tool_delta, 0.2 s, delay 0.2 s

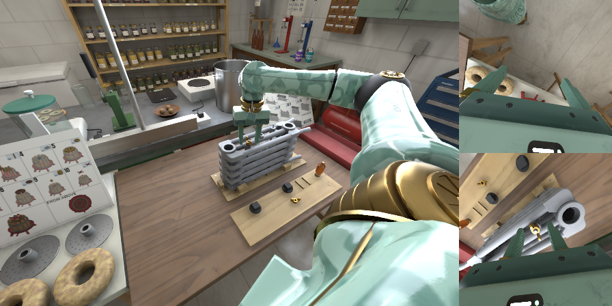R 68 370 506, 0 100 0, -99 0 -11, 46. L -435 291 -220, 1 100 0, -69 1 -73, 110. Base. Head -46 40. Camera 580, 0 65 76, 100 0 0

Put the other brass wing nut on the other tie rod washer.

R508491457500500500506 L500500500 B500500500
